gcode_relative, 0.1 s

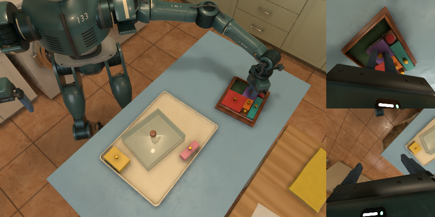R 420 -190 1129, 0 0 -100, 0 100 0, 110. L 374 696 853, 0 0 -100, 99 -15 0, 22. Base. Camera 876 150 1737, -50 14 -86, 25 97 1

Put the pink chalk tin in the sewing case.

T2 G91 G1 X0.2 Y-0.1 Z3.0
